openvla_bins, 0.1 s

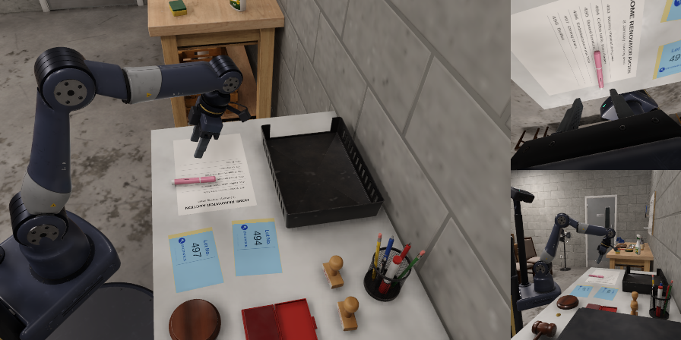R -154 -65 1097, -37 69 62, 24 72 -65, 53. Camera 872, 1 -69 -72

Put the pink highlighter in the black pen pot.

137 139 135 124 131 136 116
